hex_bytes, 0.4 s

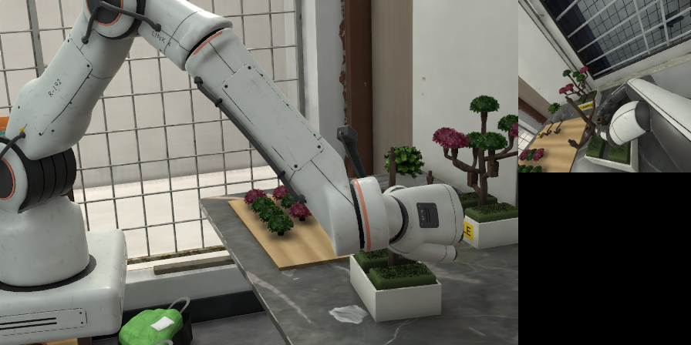R 201 388 1081, -11 44 89, 99 1 12, 11, tips 21 49 176, 33 80 178, 8 81 178, -14 61 79, -31 60 72. Base. Camera 544, -1 27 96, 100 6 0

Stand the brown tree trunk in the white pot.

792805834800800800FFF80A7E6809800800800800800800800800800800800800800800800
